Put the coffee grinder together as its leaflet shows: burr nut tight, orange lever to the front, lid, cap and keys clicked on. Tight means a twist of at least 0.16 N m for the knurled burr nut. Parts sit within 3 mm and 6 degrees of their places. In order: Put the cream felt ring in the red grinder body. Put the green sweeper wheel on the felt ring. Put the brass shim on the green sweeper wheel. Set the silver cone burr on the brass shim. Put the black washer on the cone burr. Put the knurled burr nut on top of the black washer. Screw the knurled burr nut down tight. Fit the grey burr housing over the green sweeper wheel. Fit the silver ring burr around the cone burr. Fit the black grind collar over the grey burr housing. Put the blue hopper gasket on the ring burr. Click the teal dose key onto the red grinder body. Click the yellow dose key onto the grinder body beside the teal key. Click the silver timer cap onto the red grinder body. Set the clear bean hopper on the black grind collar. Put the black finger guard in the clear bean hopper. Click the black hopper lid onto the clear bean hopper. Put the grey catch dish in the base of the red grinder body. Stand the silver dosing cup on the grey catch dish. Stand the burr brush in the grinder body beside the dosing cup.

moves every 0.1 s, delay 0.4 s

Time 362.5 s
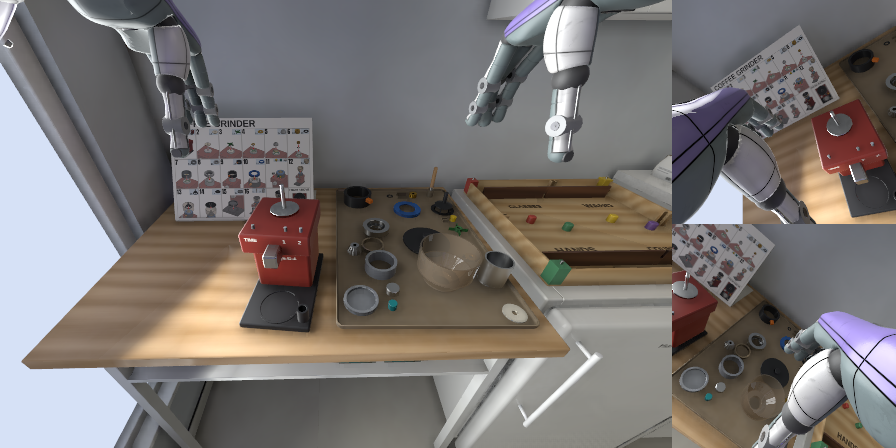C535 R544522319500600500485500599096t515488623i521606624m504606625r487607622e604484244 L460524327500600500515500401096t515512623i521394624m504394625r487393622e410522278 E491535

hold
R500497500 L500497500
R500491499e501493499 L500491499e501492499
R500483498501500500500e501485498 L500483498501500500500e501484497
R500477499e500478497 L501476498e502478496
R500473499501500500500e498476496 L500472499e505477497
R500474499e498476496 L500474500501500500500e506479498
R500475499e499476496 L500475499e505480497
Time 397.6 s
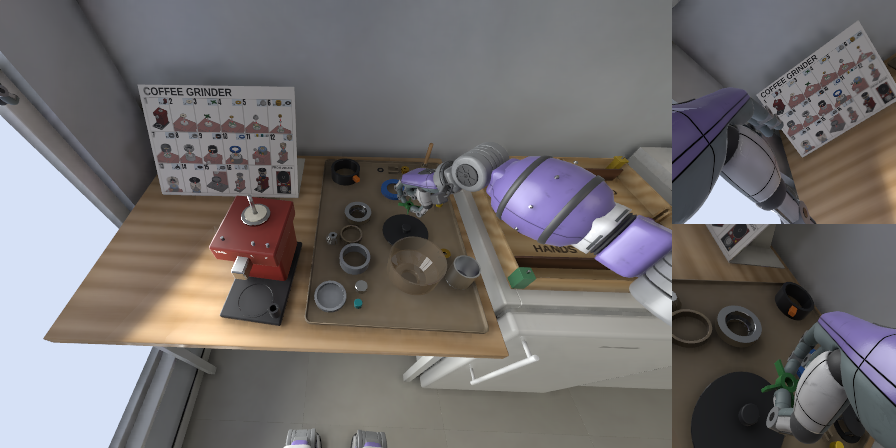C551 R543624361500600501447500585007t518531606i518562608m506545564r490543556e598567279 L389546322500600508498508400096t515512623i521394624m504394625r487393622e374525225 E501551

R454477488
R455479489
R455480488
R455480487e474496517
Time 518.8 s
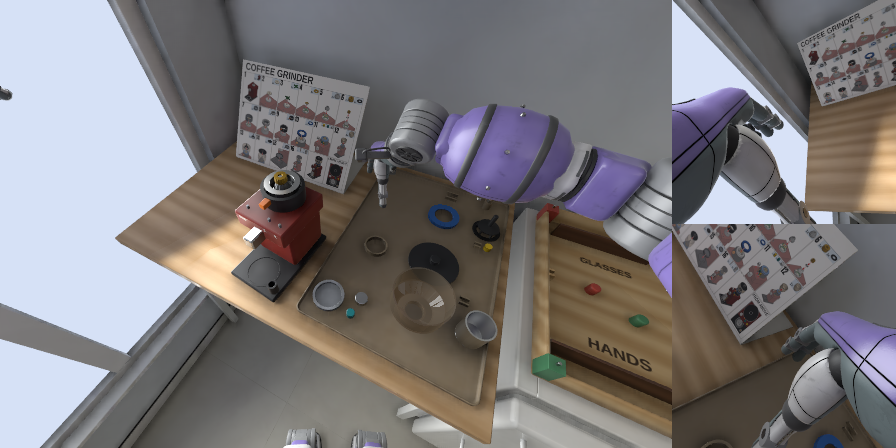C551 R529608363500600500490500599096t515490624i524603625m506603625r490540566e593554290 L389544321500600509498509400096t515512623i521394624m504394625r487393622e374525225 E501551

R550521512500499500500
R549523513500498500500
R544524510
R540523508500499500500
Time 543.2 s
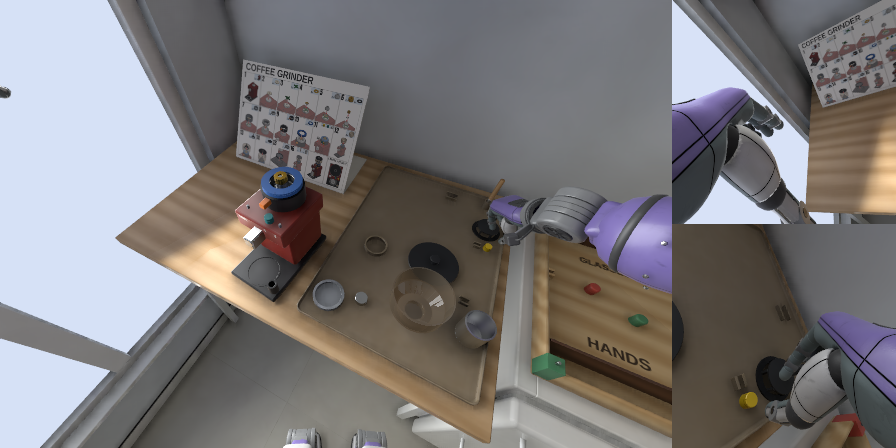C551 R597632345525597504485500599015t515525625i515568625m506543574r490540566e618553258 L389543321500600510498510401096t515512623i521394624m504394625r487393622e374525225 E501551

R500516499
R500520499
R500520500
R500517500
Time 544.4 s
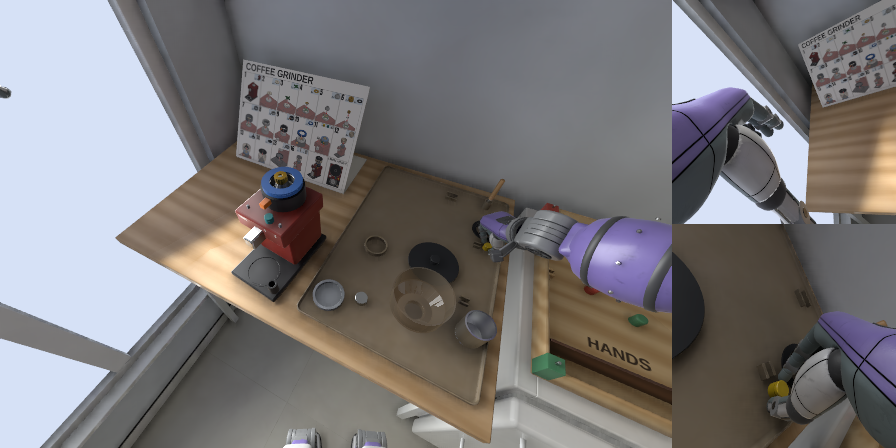C551 R597643345526597504485500599007t515531625i515564626m506543574r490540566e615559260 L389543321500599510498510401096t515512623i521394624m504394625r487393622e374525225 E501551

R500500500t501510497i501493498m500500497r500500497
Rm500500497r500500497
Rm500500497r500500497
R500499500i501492498m500500497r500500497
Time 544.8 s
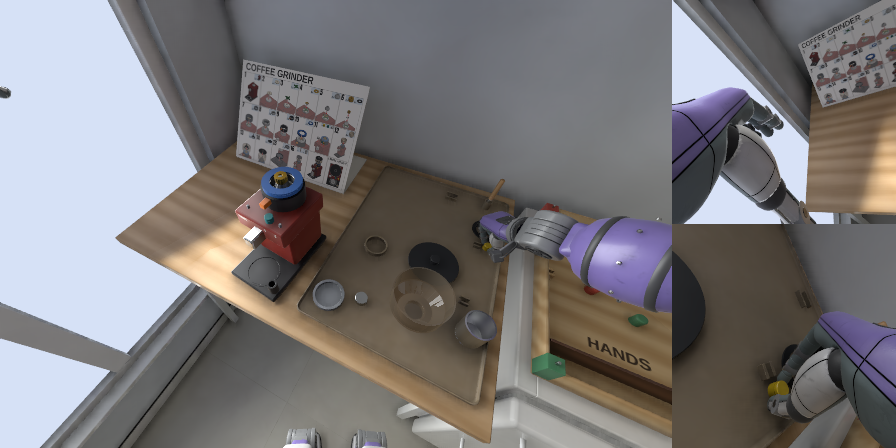C551 R597643345526597504484500599005t515532624i515561625m506543573r490540565e615559260 L389543321500600510498510401096t515512623i521394624m504394625r487393622e374525225 E501551

R500491499
R498482499500498500500m500500497r500501497
R489476498500492500500
R479475496500486500500m500500497r500501498
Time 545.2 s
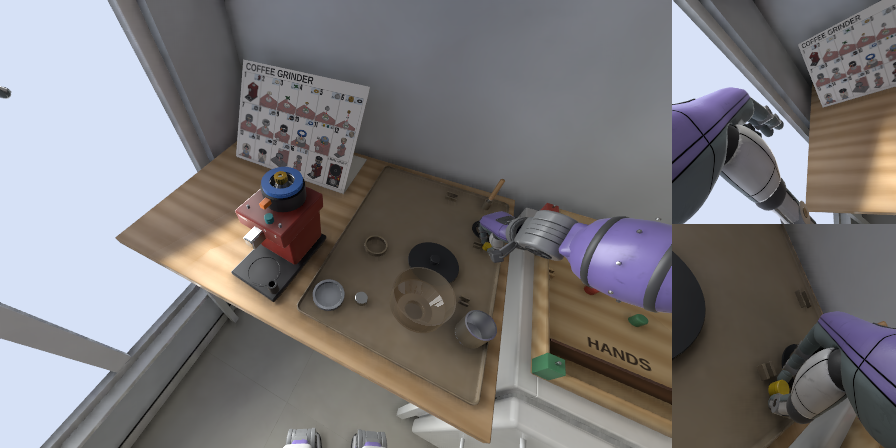C551 R597643345526597504484500599004t515533624i516562625m506544569r490540561e615559260 L389543321500600510498510401096t515512623i521394624m504394625r487393622e374525225 E501551

R468479495500483500500
R460482495499482500500m500501498r500501499
R456484495499482500500
R455483496500481501500e498494510
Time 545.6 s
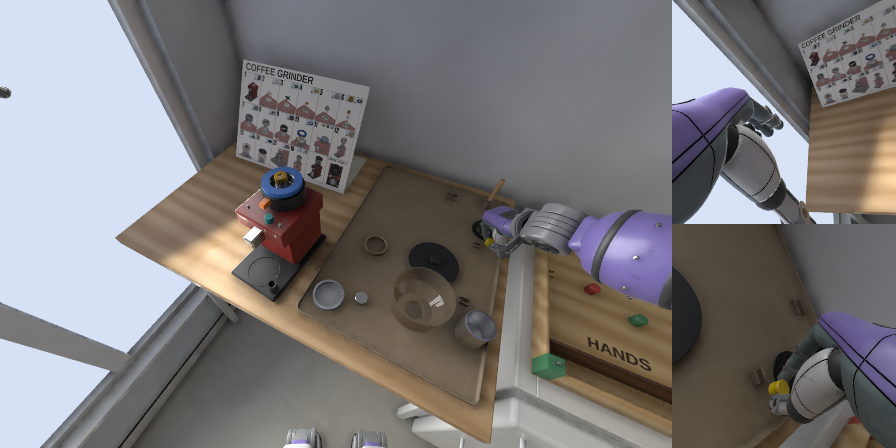C551 R594635344526596507477499597004t515533624i515562625m506544566r490541557e618554258 L389543321500599510498510401096t515512623i521394624m504394625r487393622e374525225 E501551

R454484496500481501500
R453485495500481500500
R453484493499481500500
R453483492499481500500
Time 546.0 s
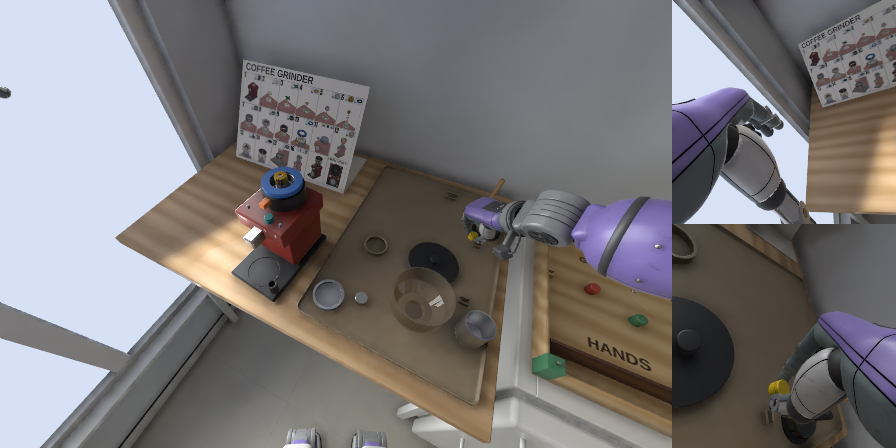C551 R577628342523596513452500588005t515533624i515562625m506545564r490542556e618551260 L389543321500600510498510401096t515512623i521394624m504394625r487393622e374525225 E501551

R453482493500481501500
R453482493500481501500
R452482493500481500500e487495523
R453484493500481500500
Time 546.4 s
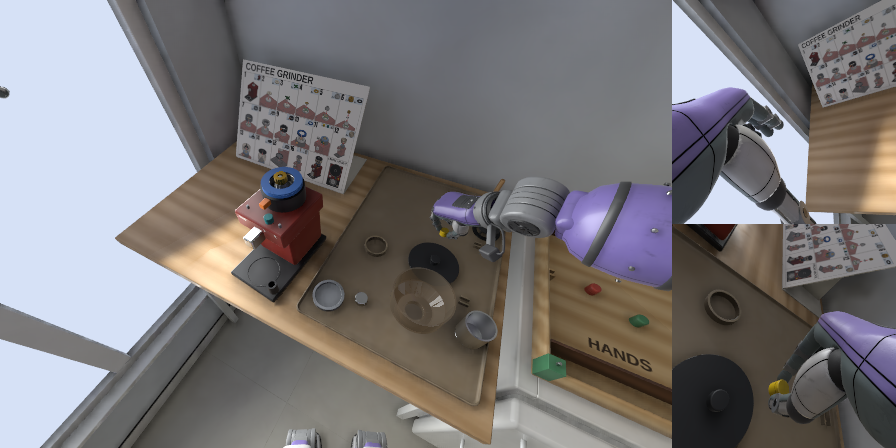C551 R559621340519596518432500573005t515533624i515562625m506545564r490542556e616551264 L389543321500600510498510401096t515512623i521394624m504394625r487393622e374525224 E501551

R454484495499481500500
R454484496499481500500
R454484496500481500500
R454485496500482501500
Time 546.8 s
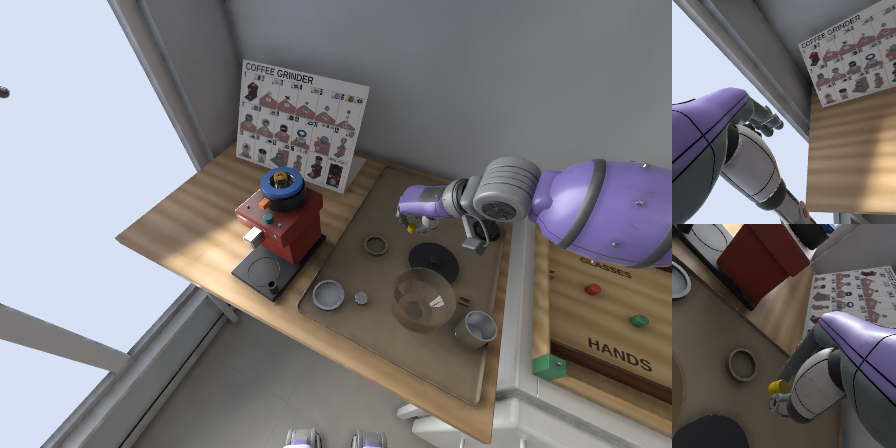C551 R536613337513596524412500548005t515533624i515562625m506545564r490542556e610549275 L389543321500599510498510401096t515512623i521394624m504394625r487393622e374525224 E501551

R452484495500481501500e472493528
R453485494500481500500
R452484494500481500500
R453483495500481500500
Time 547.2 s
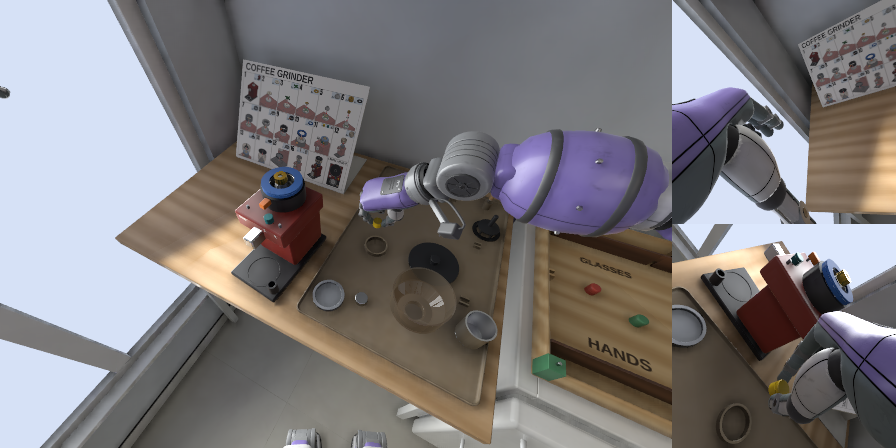C551 R519607335507596525403500525005t515533624i515562625m506545564r490542556e603548283 L389543321500600510498510401096t515512623i521394624m504394625r487393622e374525224 E501551

R454483496500481500500t502508498m500500499r500501499
R454484496500481501500
R461490496500483501500
R468496496500484500500
